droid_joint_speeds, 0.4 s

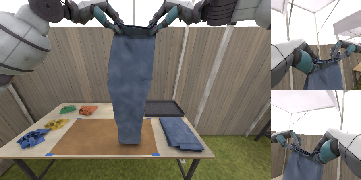R joints 163 52 -131 108 4 10 150, 630 -74 1671, 28 77 -57, 65 27 70, 1, tips 15 45 154, 26 65 155, 6 67 156. L joints 95 47 -41 108 86 -49 39, 630 69 1670, 29 -77 -57, -66 27 -70, 1, tips 21 -44 154, 31 -65 156, 6 -64 155. Torso joints 563. Base. Head 0 24. Camera 128 0 1578, 91 0 -41, 0 -100 0

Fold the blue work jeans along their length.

[0.14, 0.20, -0.14, 0.43, -0.03, -0.24, -0.07, 1.00, 0.000, 0.000, 0.000, 0.000, 0.000, 0.000, 0.000, 0.000, 0.000, -0.22, 0.23, 0.06, 0.43, -0.17, 0.14, 0.24, 1.00, 0.000, 0.000, 0.000, 0.000, 0.000, 0.000, 0.000, 0.000, 0.000, 0.000, 0.000, 0.000, 0.000, 0.00, 0.00]
